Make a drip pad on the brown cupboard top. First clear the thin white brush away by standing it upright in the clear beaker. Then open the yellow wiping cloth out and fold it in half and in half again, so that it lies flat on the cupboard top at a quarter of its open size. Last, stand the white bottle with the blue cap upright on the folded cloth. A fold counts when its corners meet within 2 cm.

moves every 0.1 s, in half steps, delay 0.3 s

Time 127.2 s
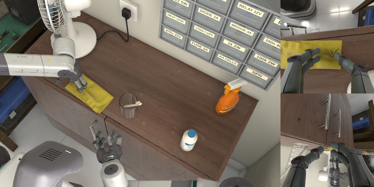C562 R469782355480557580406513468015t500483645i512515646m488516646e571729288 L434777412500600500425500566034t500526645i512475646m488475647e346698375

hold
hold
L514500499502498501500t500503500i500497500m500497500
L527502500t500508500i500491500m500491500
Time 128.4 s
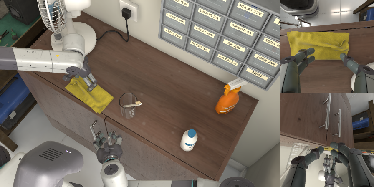C562 R469782355480557580406513468015t500483645i512515646m488516646e571729288 L444775413499600500423499564065t500542646i512459646m488459647e357694381

L520510499501498498500
L514512499
L506512500e516498506
L503512497
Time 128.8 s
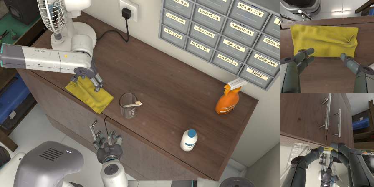C562 R469782355480557580406513468015t500483645i512515646m488516646e571729288 L450777413499600500422499563066t500542646i512459646m488459647e362694383

hold
L500500497
hold
hold
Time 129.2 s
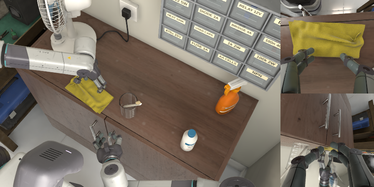C562 R469782355480557580406513468015t500483645i512515646m488516646e571729288 L451780413500600500421500562066t500542646i512459646m488459647e363693384

L500504497
L500512497498500499500
L500516497
L498512496498500499500
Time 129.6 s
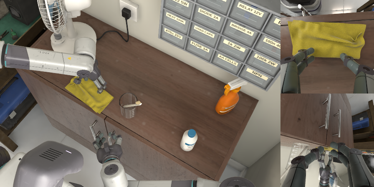C562 R469782355480557580406513468015t500483645i512515646m488516646e571729288 L451780413500600500421500562066t500542646i512459646m488459647e363694384

L492506482498496499500
L481500467498494499500
L473498458500492500500
L471498457500492500500
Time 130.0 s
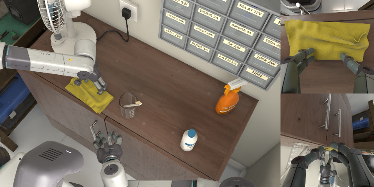C562 R469782355480557580406513468015t500483645i512515646m488516646e571729288 L451784413501600499421501562066t500542646i512459646m488459647e363695384

L473498458500492500500
L473498458500492500500e471504485
L475498459500492500500e475504486
L479498466500492500500e476510487
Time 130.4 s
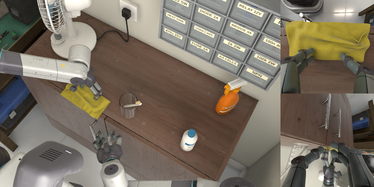C562 R469782355480557580406513468015t500483645i512515646m488516646e571729288 L446784405501600499418502557066t500542646i512459646m488459647e355697381

L487498478e485510493
Le500504500
hold
hold
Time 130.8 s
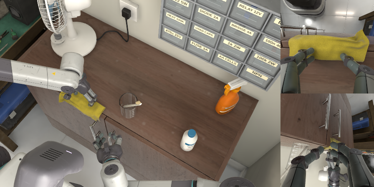C562 R469782355480557580406513468015t500483645i512515646m488516646e571729288 L441784398501600499415502553066t500542646i512459646m488459647e349699377

hold
hold
hold
hold
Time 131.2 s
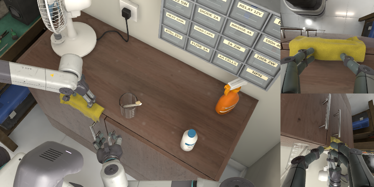C562 R469782355480557580406513468015t500483645i512515646m488516646e571729288 L441784398501600499415501553066t500542646i512459646m488459647e349699377

Lm500500499
hold
L506498505
L517498520
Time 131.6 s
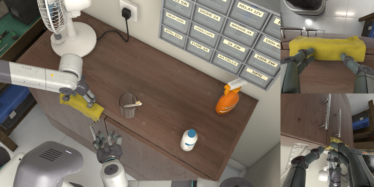C562 R469782355480557580406513468015t500483645i512515646m488516646e571729288 L441784398501600499415502553066t500542646i512459646m488459647e349699378

L526498534m500500501
L531498538
L530498539
L530498539
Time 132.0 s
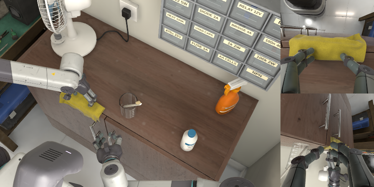C562 R469782355480557580406513468015t500483645i512515646m488516646e571729288 L443784401501600499415501552066t500542646i512459646m488459646e353698380

L531498540
L535498541e551494521
L537500546e552490519
L539500550
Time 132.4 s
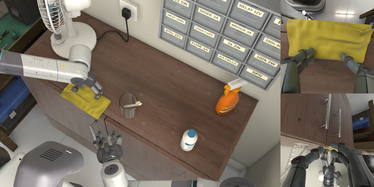C562 R469782355480557580406513468015t500483645i512515646m488516646e571729288 L449784409501600499415501553066t500542646i512459646m488459647e361697384

L539500547
L534500540m500500499
L523490528t500494500i500506500m500505500
L509472514t500489500i500511500m500511500
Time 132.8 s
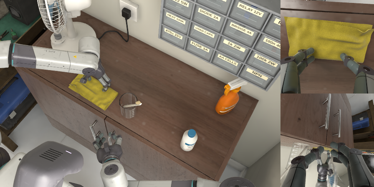C562 R469782355480557580406513468015t500483645i512515646m488516646e571729288 L457784420501600499415501552066t500542645i512459646m488459647e372696387

L500458497t500488500i500512500m500512500
L493452486i500507500m500507500e491482495
L489454480t500496499e485480493
L485458474t500498500i500502500m500502500
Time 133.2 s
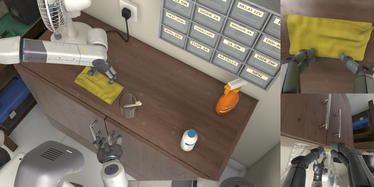C562 R469782355480557580406513468015t500483645i512515646m488516646e571729288 L461781425501600499415502553052t500535646i512466647m488466647e374695388

L484466473t500499500i500501500m500501500
L484470473t500496499i500503499m500504499
L489476480t500500501i500501500m500501500
Lt500497500i500503500m500503500
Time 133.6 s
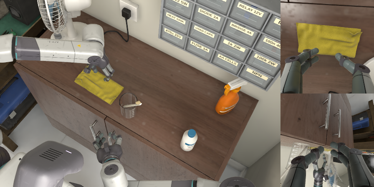C562 R469782355480557580406513468015t500483645i512515646m488516646e571729288 L459772421501600499415502553041t500529645i512471647m488471647e369692386

Lt500499500i500501500m500501500
Lt500498499i500501500
Lt500500501i500501500m500501500
L498508496500502500500t500501500
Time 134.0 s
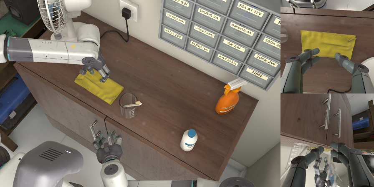C562 R469782355480557580406513468015t500483645i512515646m488516646e571729288 L457769418501600499415502553036t500527645i512473646m488473646e367691385

L495526493500504500500
L491542492500506500500
L491544492500506500500
L494536495502506501500e509510505
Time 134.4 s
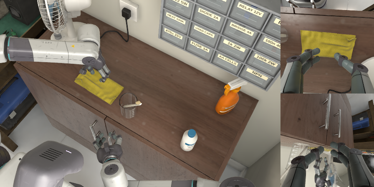C562 R469782355480557580406513468015t500483645i512515646m488516646e571729288 L457771418501600499415502553035t500527645i512474646m488474646e367692385

L497530495e512504505
L500522497
L500520497
L500516497
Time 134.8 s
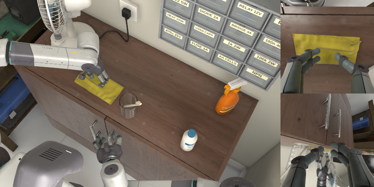C562 R469782355480557580406513468015t500483645i512515646m488516646e571729288 L455780417500600499418501557035t500527645i512474646m488475646e367695386

L500508497
hold
hold
Lt500500501
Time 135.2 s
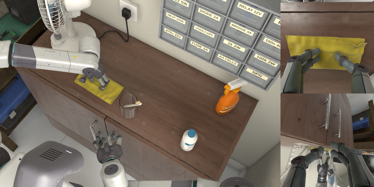C562 R469782355480557580406513468015t500483645i512515646m488516646e571729288 L455784417500600499418501557035t500527645i512474646m488475646e368696386

hold
Li500500501
L500500497
hold
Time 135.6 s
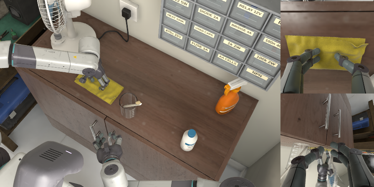C562 R469782355480557580406513468015t500483645i512515646m488516646e571729288 L455784417501600499418501557035t500527645i512474646m488475646e368696386

hold
hold
hold
Lt500499500
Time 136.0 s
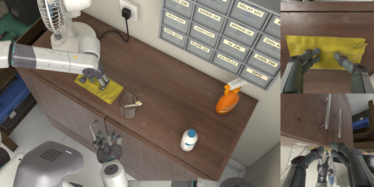C562 R469782355480557580406513468015t500483645i512515646m488516646e571729288 L455784417500600499418501557035t500527646i512475647m488475646e368696386

Li500500499
hold
hold
hold
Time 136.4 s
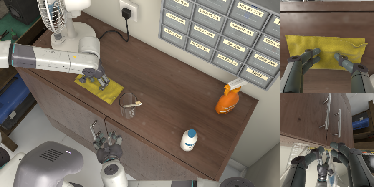C562 R469782355480557580406513468015t500483645i512515646m488516646e571729288 L455784417500600499418501557035t500527646i512475647m488475646e368696386

hold
hold
Li500500501
hold
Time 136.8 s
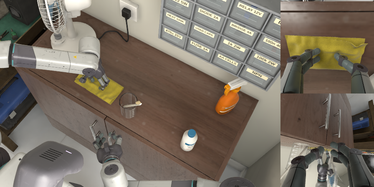C562 R469782355480557580406513468015t500483645i512515646m488516646e571729288 L455784417500600499418501557034t500526646i512475646m488475646e368696386

hold
hold
Lt500501500
hold
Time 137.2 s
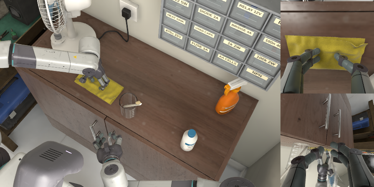C562 R469782355480557580406513468015t500483645i512515646m488516646e571729288 L455784417500600499418501557034t500526646i512475647m488475646e368696386

hold
hold
Li500499500
hold
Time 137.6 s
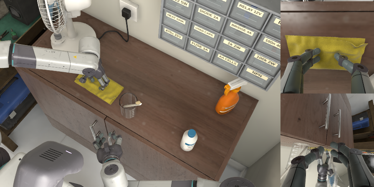C562 R469782355480557580406513468015t500483645i512515646m488516646e571729288 L455784417500600499418501557035t500527645i512475647m488475646e368696386

hold
hold
hold
hold
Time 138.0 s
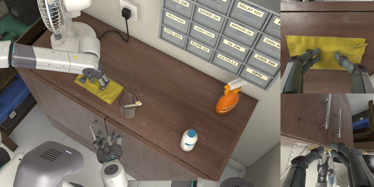C562 R469782355480557580406513468015t500483645i512515646m488516646e571729288 L455784417501600499418501557035t500527645i512475647m488475646e368696386

hold
hold
hold
Li500499500
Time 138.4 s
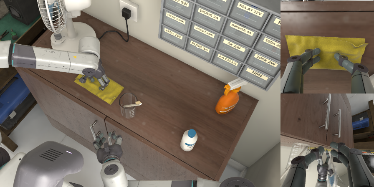C562 R469782355480557580406513468015t500483645i512515646m488516646e571729288 L455784417500600499418501557035t500527645i512475647m488475646e368696386

hold
Lm500500501
hold
hold
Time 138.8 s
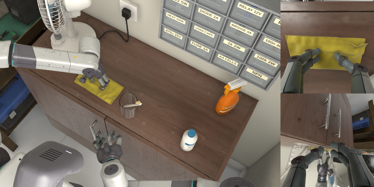C562 R469782355480557580406513468015t500483645i512515646m488516646e571729288 L455784417500600499418501557035t500527645i512475646m488475646e368696386

hold
Lm500499500
hold
hold
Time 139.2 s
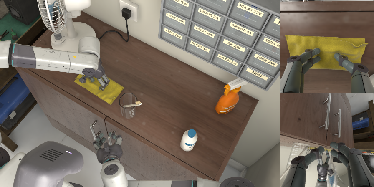C562 R469782355480557580406513468015t500483645i512515646m488516646e571729288 L455784417501600499418501557035t500527645i512474646m488475647e368696386

hold
hold
hold
hold
